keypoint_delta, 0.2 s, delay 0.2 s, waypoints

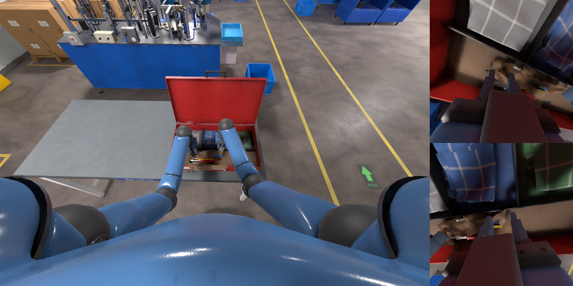R 48 786 467, -4 100 6, 100 4 -1, 40. L -141 798 437, 6 100 7, 97 -7 24, 29. Base. Head 0 58. Camera 1671, 0 85 53, 100 0 0

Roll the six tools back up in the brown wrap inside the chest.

R500502501505500503496500497 L501503500499500502500500496 B500500500 E504500
